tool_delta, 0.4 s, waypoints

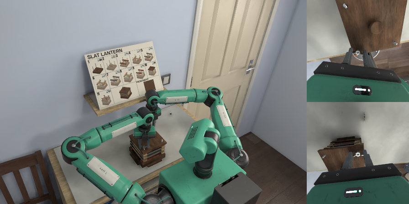R 24 975 1122, 0 100 0, 81 0 59, 33. L -11 975 958, 0 100 0, 99 0 16, 33. Base. Camera 1139, 2 58 82, 100 -4 0

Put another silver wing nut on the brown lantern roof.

R500500507500500500467 L500500505500500501467 B500500500
